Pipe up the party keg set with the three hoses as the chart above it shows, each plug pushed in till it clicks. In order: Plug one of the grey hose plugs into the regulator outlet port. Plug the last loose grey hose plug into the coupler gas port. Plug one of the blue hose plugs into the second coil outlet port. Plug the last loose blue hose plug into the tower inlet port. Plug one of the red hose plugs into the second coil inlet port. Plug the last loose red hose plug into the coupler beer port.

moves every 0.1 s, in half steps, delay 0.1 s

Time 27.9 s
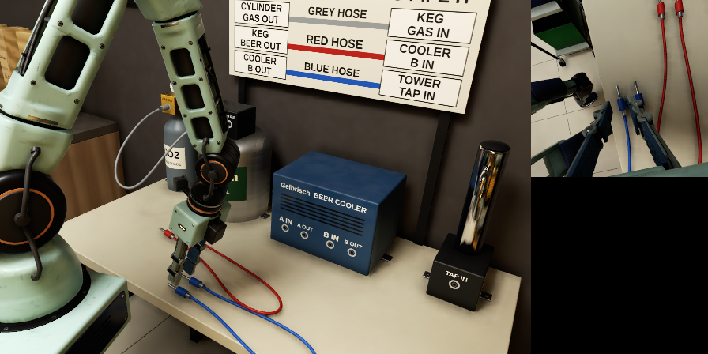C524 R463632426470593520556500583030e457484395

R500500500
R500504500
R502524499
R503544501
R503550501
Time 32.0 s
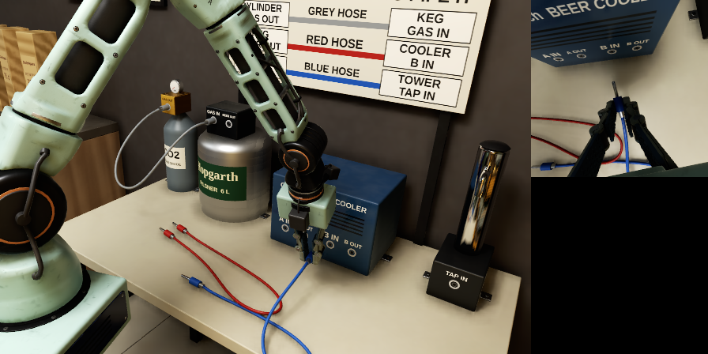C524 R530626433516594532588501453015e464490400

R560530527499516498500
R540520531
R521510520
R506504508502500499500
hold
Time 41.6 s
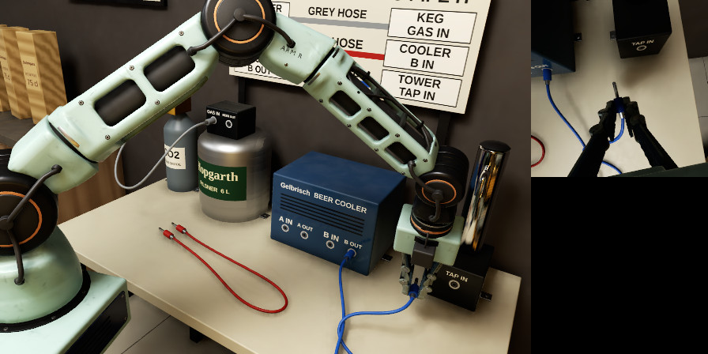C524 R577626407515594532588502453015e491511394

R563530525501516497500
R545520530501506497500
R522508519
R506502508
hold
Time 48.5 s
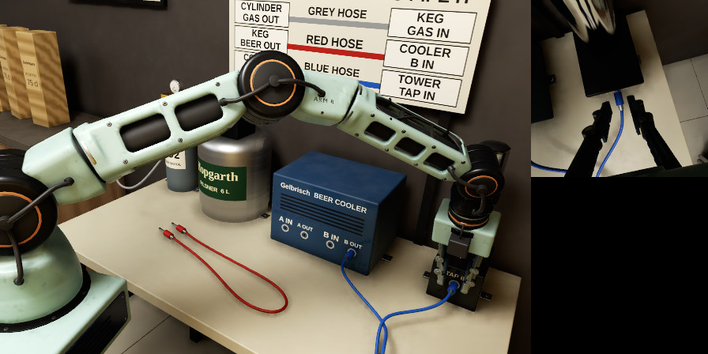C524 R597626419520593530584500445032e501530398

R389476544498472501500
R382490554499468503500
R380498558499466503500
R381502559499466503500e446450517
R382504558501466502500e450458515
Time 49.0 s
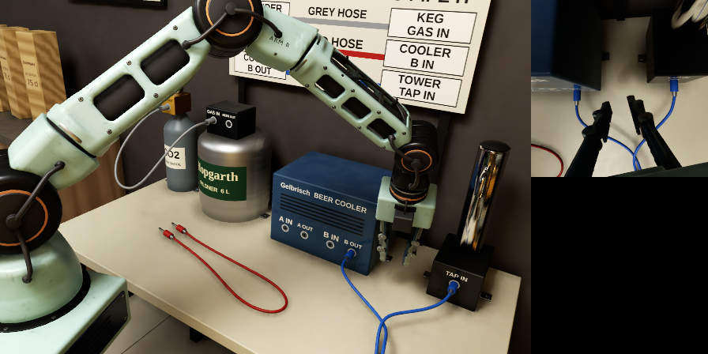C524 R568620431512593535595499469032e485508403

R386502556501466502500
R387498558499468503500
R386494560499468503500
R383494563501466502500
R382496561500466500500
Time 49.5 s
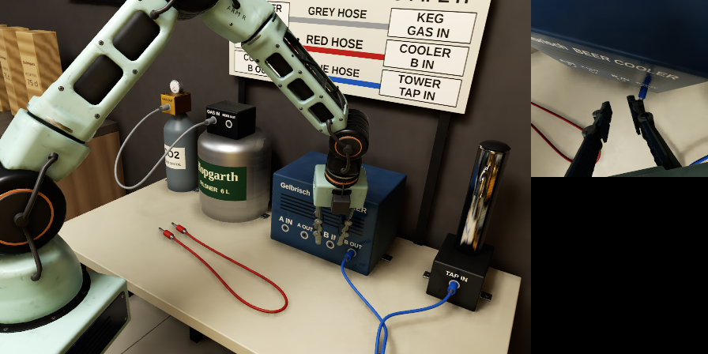C524 R536620447501593537600500499032e471497405

R384500557498468501500
R382500558499468503503e457482515
R384498557501468502500e458484517
R381496559501466502500
R382496558501468502496
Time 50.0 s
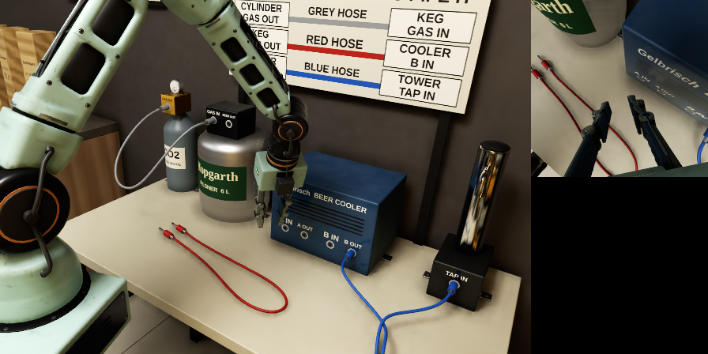C524 R504620463489593536595500530035e459491408

R383496556501468502500
R386492556501468502500
R384494557501468502500
R381496557501466502500
R392512552500470500500
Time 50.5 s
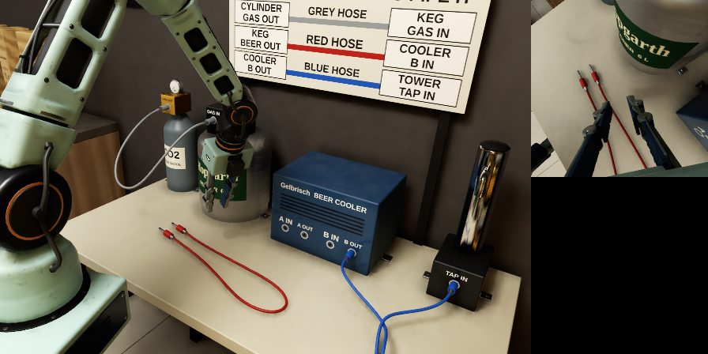C524 R472618479478593531582500557031e448488411

R411540544500476500500e484526545
R438558530499482503503e498534547
R471558515501492502503
R492540503501498502503
R500518500501500502496
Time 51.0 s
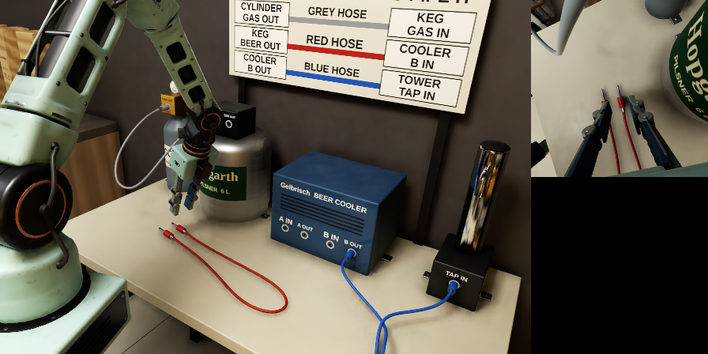C524 R451629489472593526569500573034e445494422

R500504500
hold
hold
hold
hold
R501526502498502497500
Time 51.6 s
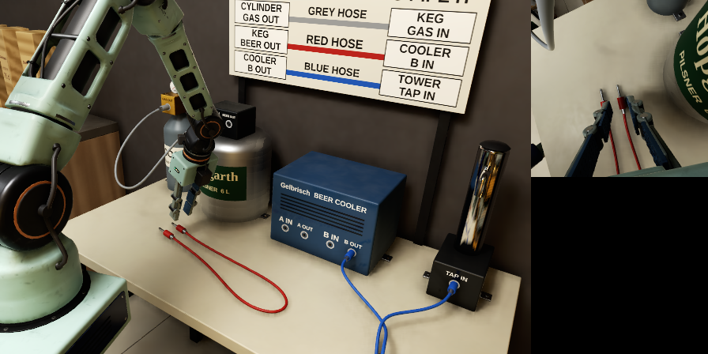C524 R451631488472592526569500573030e447496423

R501550502497502495500
R499558503
R501546502499500498500
R501526502
hold
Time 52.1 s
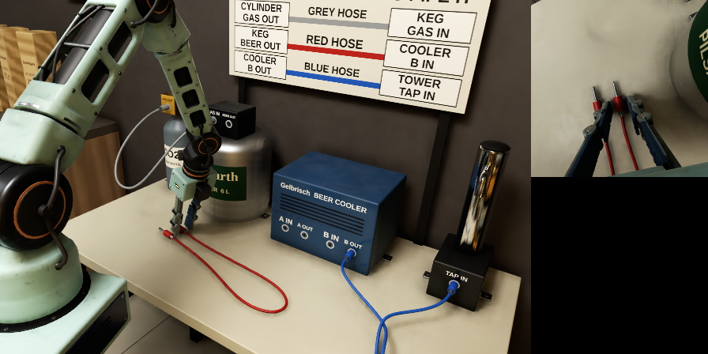C524 R451643489474593524569500572030e450502428

R500500500
R499500498500500500470
hold
R500500500
hold
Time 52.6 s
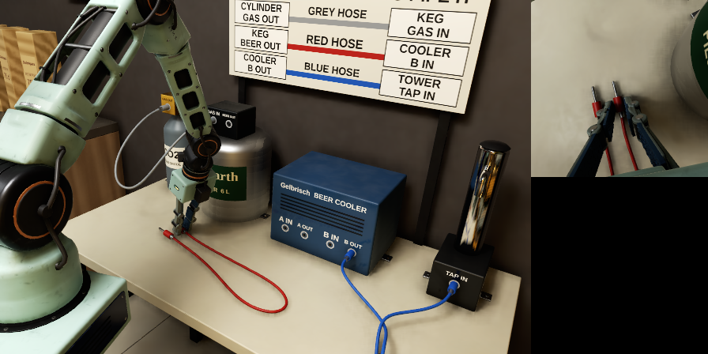C524 R451643489474593524569500572016e450503429

hold
hold
R500496500
R500474500
R499452498
R499442498
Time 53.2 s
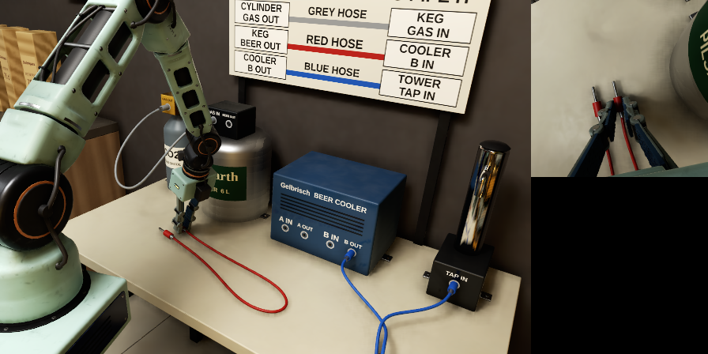C524 R451641489474593525569500572015e449501428

R498446501
R498466501
hold
hold
hold
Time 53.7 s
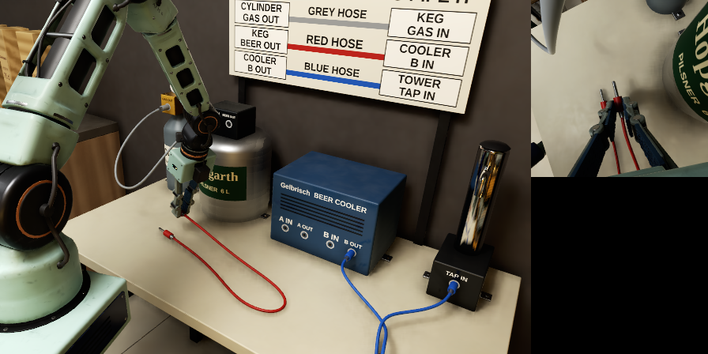C524 R451630489474594524569500572015e445495423

R518494495500512500500
R537488490500524500500
R558482482500538500500e498484479
R577480474500550500500e498480475
R587476468500556500500e500478471
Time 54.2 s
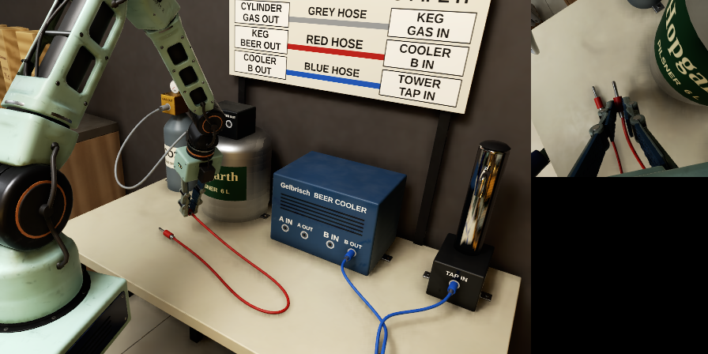C524 R459628487479594528581500559015e445493420

R596476459500560500500e501480470
R598482452499560498500e504484473
R602488443499560498500e507488478
R604496429500560500500e513490479
R605502419500558500500
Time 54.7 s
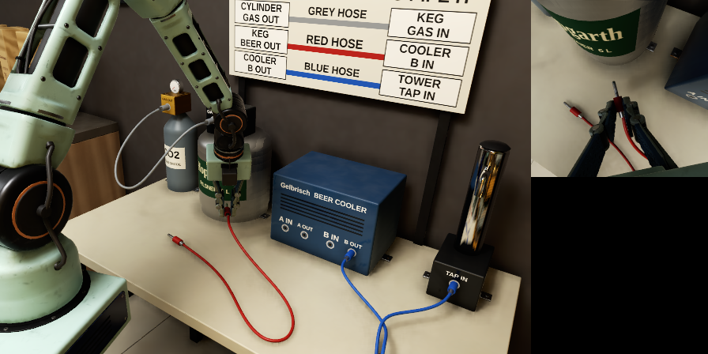C524 R484622475497593536600500508015e446488413

R597512412499552498500
R594518407499548498500
R588522406499544498500
R588526406500540500500
R585528440500532500500
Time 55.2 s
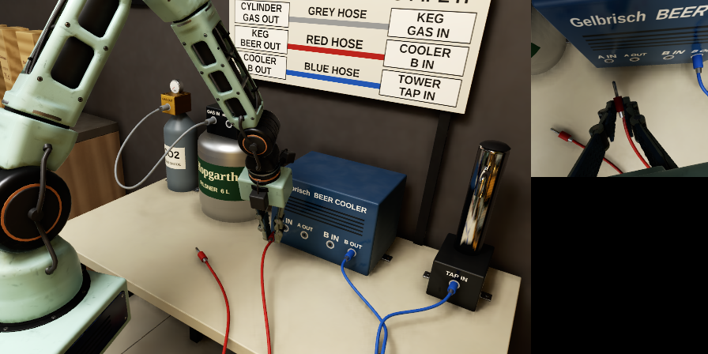C524 R511626451514593533592500460015e455488407

R581526481497522499500e535536530
R567520513497512499500e522538543
R545514527
R523506520501502497500
hold
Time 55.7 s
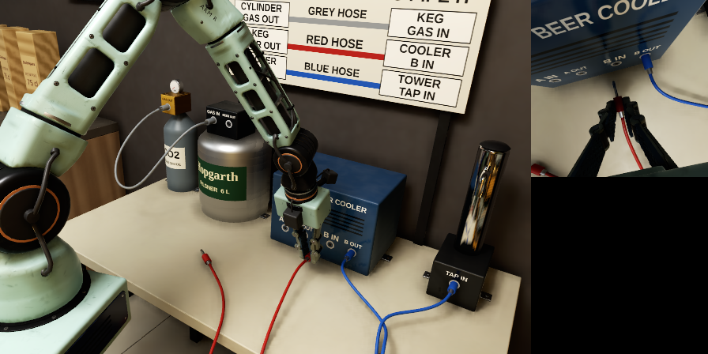C524 R530632446519594530583501444015e464497412

hold
hold
hold
R513500505
R528500510
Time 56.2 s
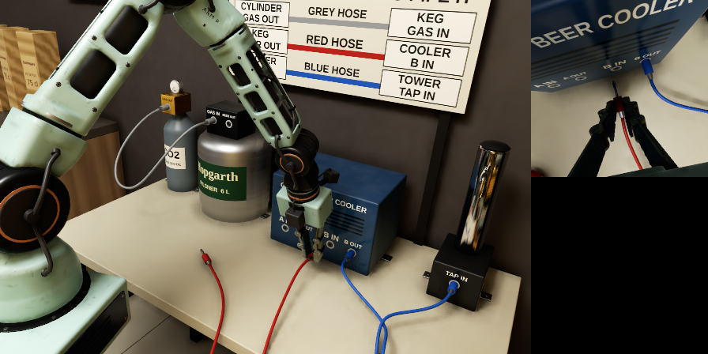C524 R531632447520593530583500444015e465497413

R528502517
R522500521
R516498523
R515498521
R515496526
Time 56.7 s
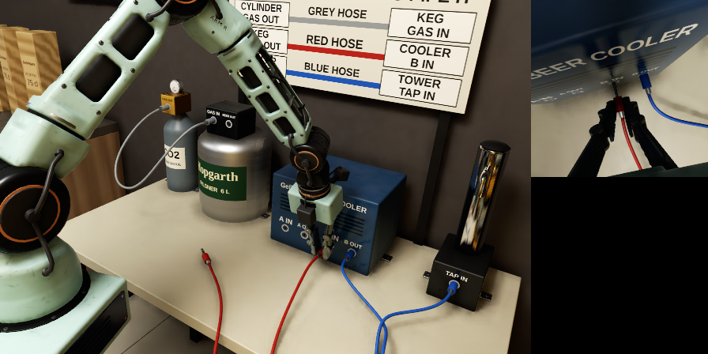C524 R537632451520594529583500444015e466501417

R516496528
R519496531
R520496533
R517496529
hold
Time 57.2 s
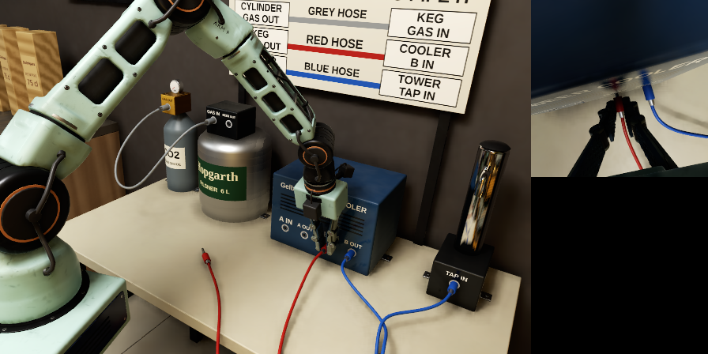C524 R540632455519594528583500444015e466505421

R502496506
R496498498
R495498496
hold
hold
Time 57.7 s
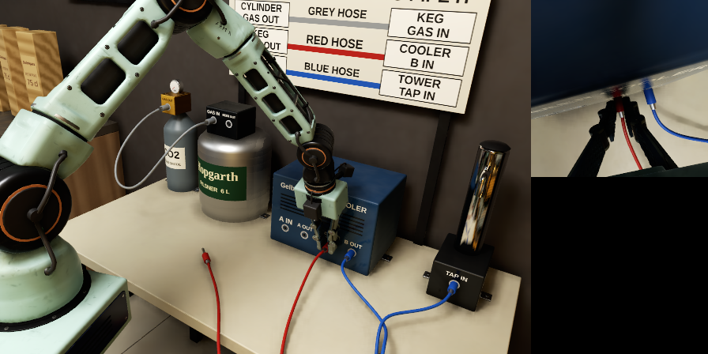C524 R540632456520593529583500444015e467504419

R496496498501500502517
hold
hold
hold
hold
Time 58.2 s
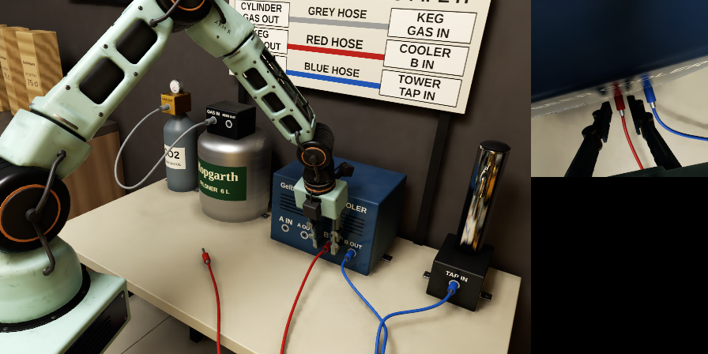C524 R540632455520593530583501444032e467503419

hold
R495488493
R486466483500498500500
R459450479500488500500
R422450485500474500500e451442461
R393464496500462500500e449444457
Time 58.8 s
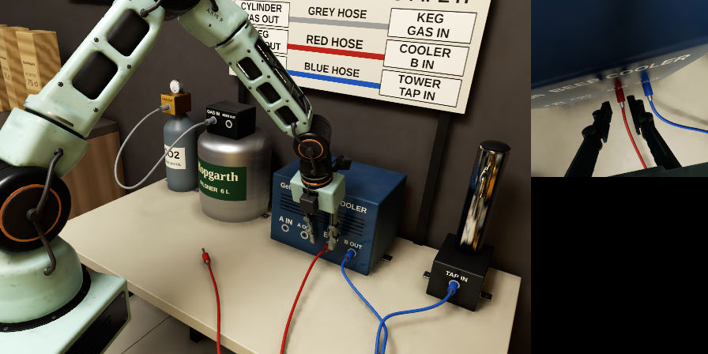C524 R536626453519593531585500447032e463498415

R374480506500450500500e455452456
R365492512500446500500e463462460
R362494514501444502500e464466464
R364490513501444502503
R366490514501444502500
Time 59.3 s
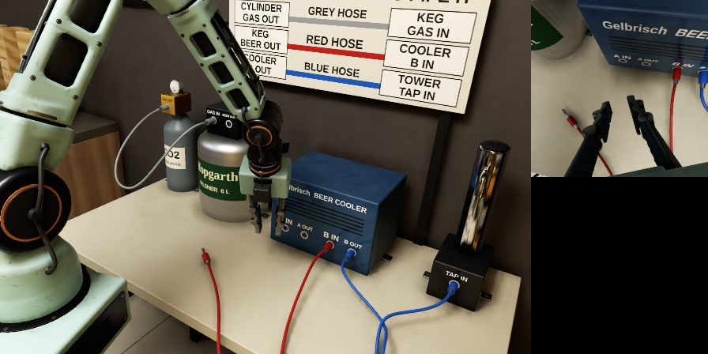C524 R502620454505593537599499488032e451485403

R377508511501448502500
R392538508501454502495
R426558505499468503500
R464560500499484503500
R489544498
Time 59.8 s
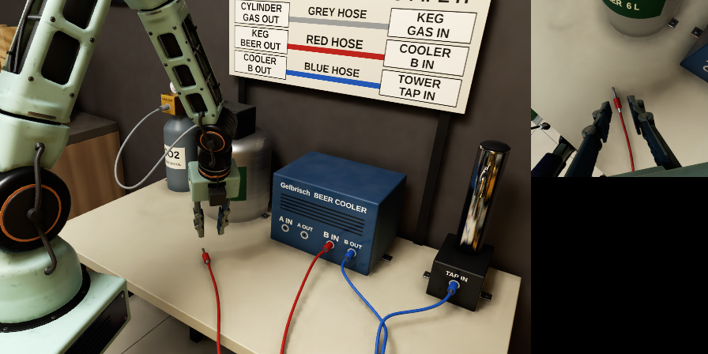C524 R472625456489593536595499531030e449484402

R499520498
R499504498
hold
hold
R501524502497500499500
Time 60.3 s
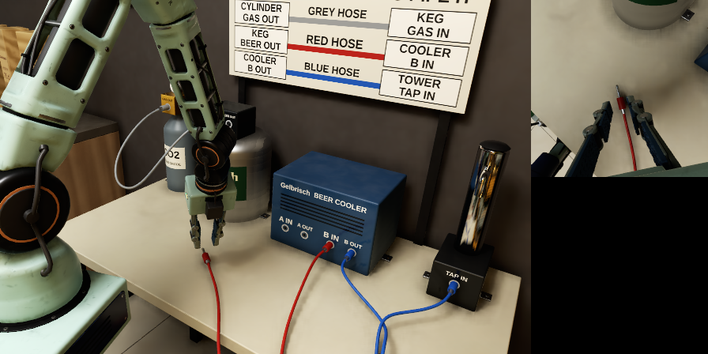C524 R471631456487592536594500533030e454487404

R501550504496500498500
R499556503496500498500e537534530
R500544500
R499524498500500500500
R501508497
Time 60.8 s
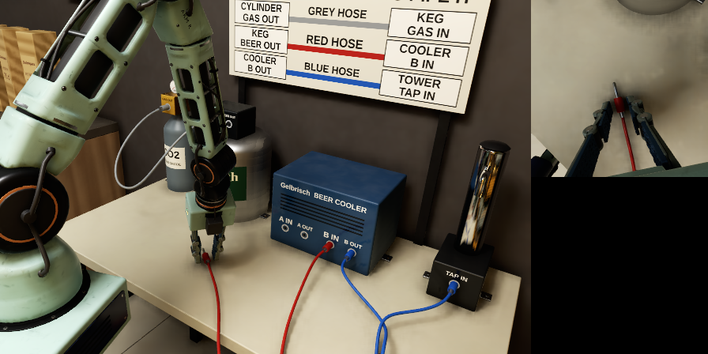C524 R471643457488594533594500533030e461493410

hold
R500500500500500500470
hold
hold
hold
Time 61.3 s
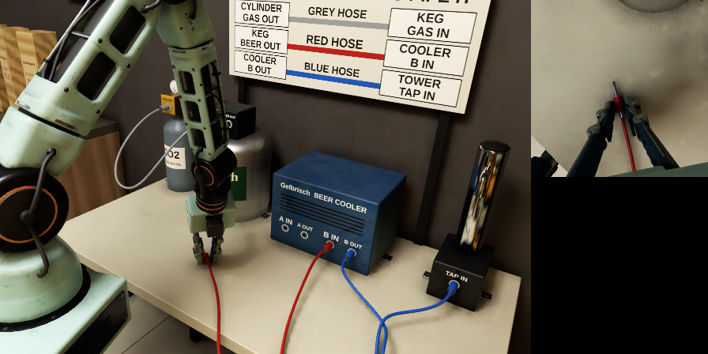C524 R471643456488593534594500533016e463494410

hold
hold
R500496500
R501474502
R501452502
R500444500
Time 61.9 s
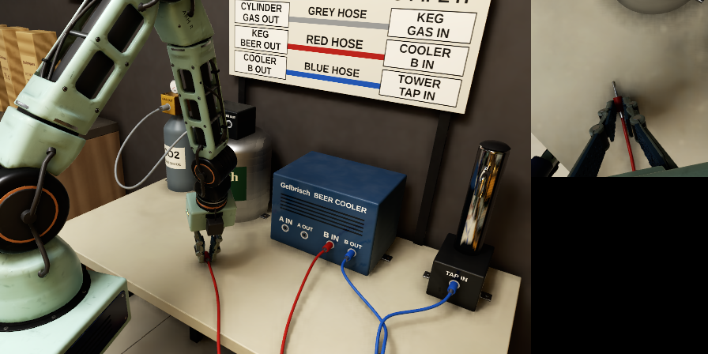C524 R471641457488593534594500533015e460492409

R499450498
R499470498
R500490500
hold
hold
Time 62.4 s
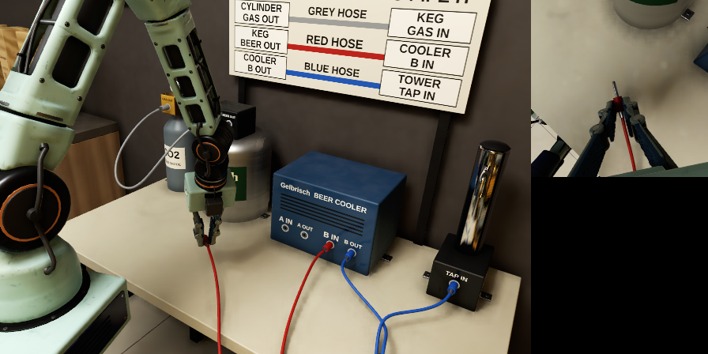C524 R471630456488593534594500533015e451486406

R495478511500508500500
R491452523500520500500
R486428536500530500500
R484410547500538500500
R483400553500542500500
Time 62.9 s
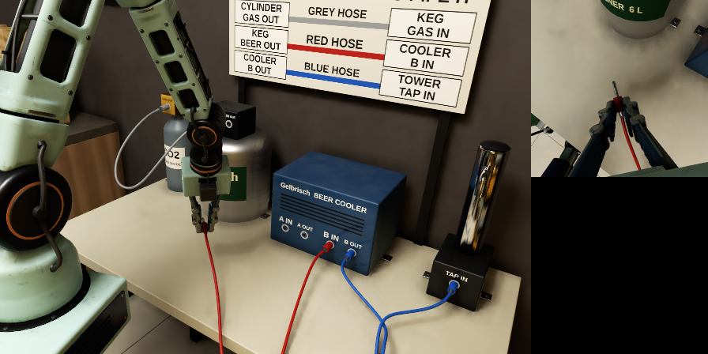C524 R469621461492593535598500520015e442482402

R481400554500544500500
R482402556500546500500
R479406555500546500500
R477408559500546500500
R478406571500550500500
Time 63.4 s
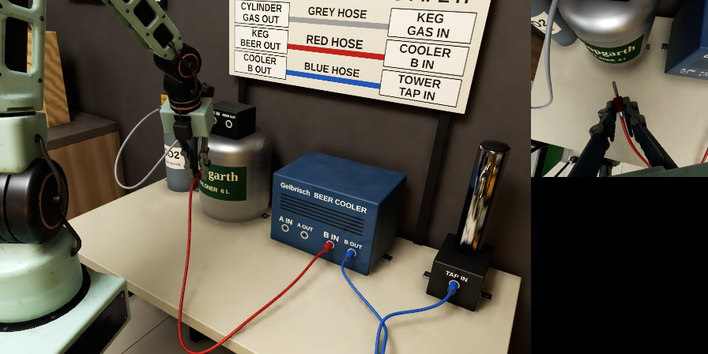C524 R464594475507593535598500480015e425475391

R487418577500548500500
R505442579500540500500
R522470572501526502500
R533494555e490524560
R530506533503504501500
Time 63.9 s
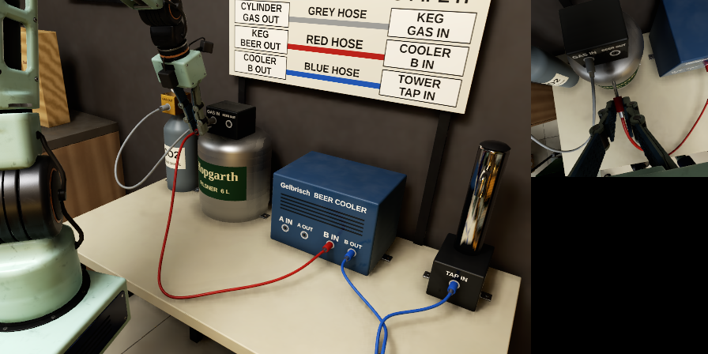C524 R463575495520594529584500445015e418478400

R516504516
hold
hold
hold
hold
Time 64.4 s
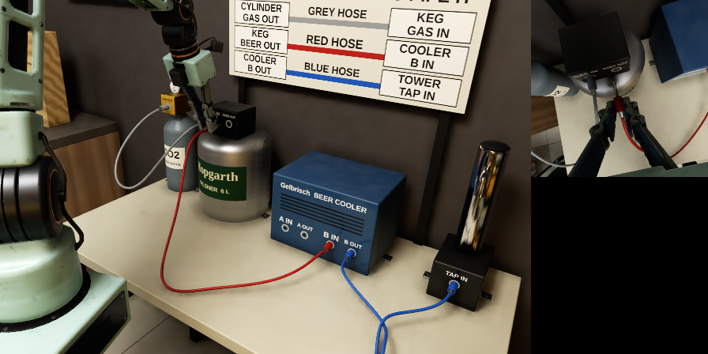C524 R467576500520593530583500444015e418481405

R515500504
R528502510
R527502515
R518500519
R515500519
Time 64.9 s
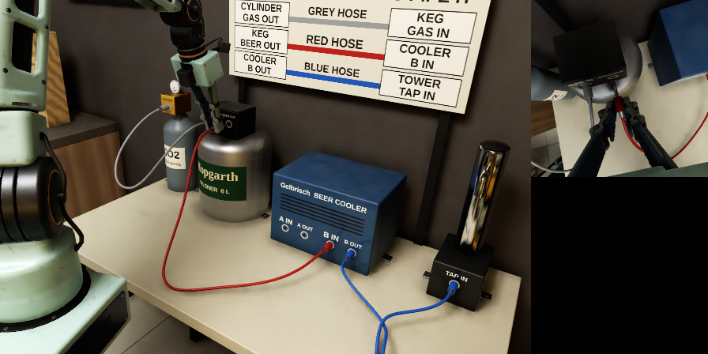C524 R472576501520593530583501444015e419482408

R515500521
R517498525
R515496526
R516496528
R517498529
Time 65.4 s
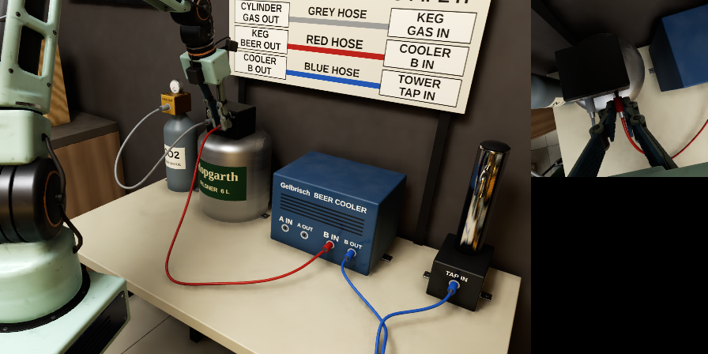C524 R475576506519594528583500444015e421485414

R514498524
R507498514
R499498503
R495500493
hold
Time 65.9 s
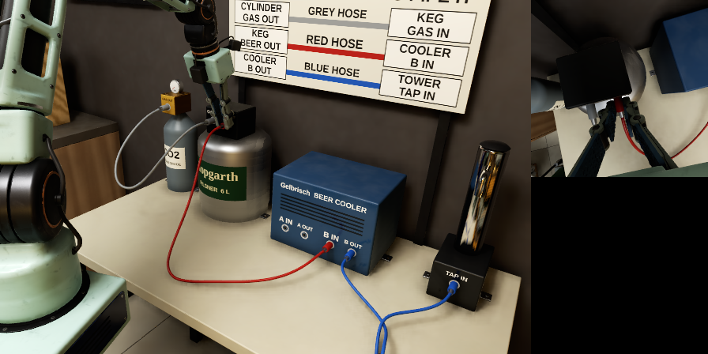C524 R477576509519594529583500444015e421486416

R494500495
hold
hold
R494500495498500501517
hold
hold
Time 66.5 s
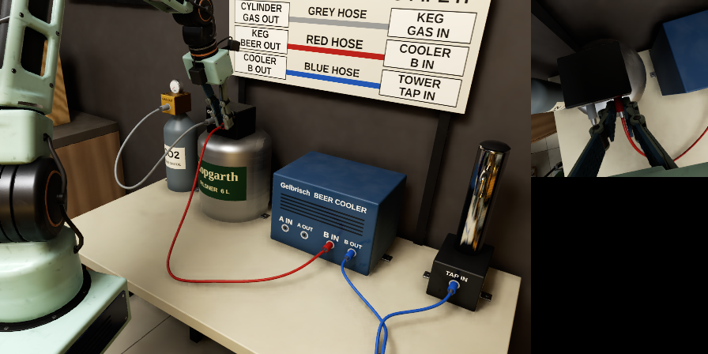C524 R477576508520593530583500444016e421486415

hold
R502500499
hold
R498488497
R492468488
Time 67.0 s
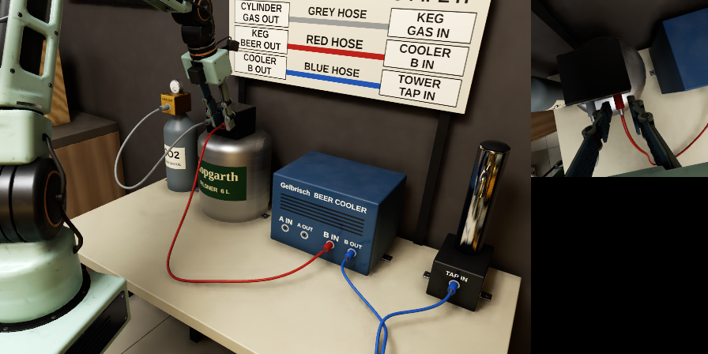C524 R476576508520593530583500444032e421485414

R483448475
R475432464
R468428456
R466430453
R468444456
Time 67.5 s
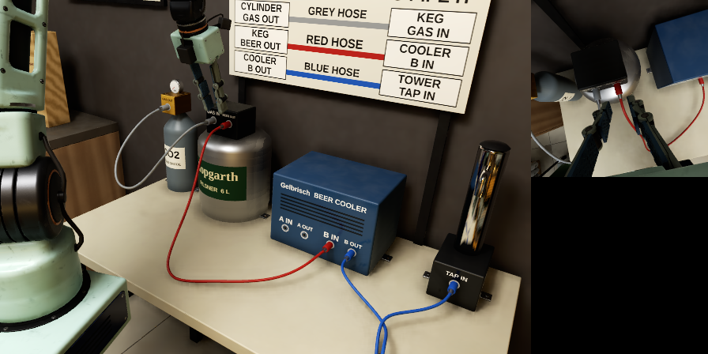C524 R471562500520593530583501444032e419479402

R474460465
R484478477
R493490490
hold
hold
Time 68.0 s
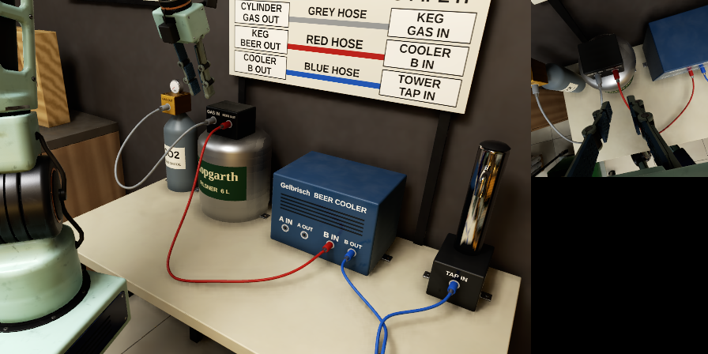C524 R465552492520593530583500444032e420475391

hold
hold
hold
hold
hold
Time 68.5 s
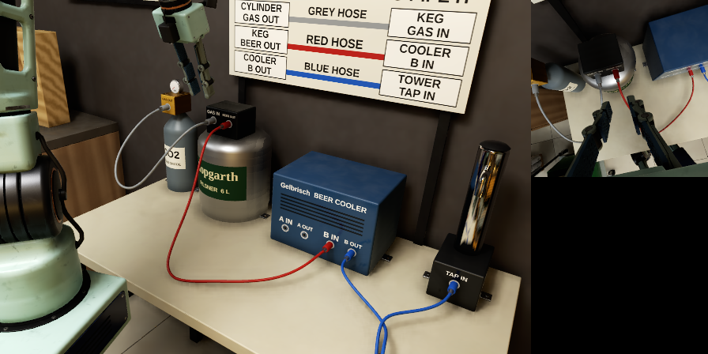C524 R465552492520593530583500444032e420476391

hold
hold
hold
hold
hold
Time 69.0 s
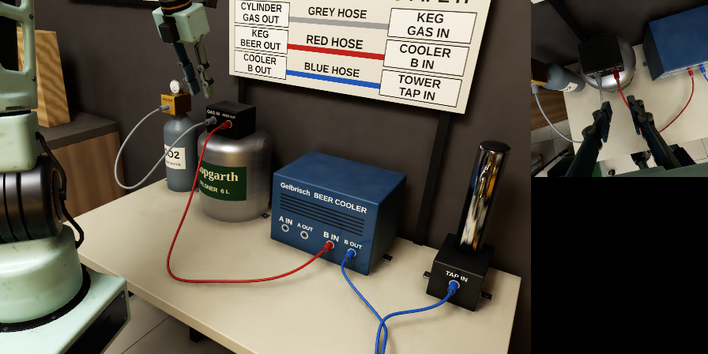C524 R465552492520593530583500444032e420476391

done
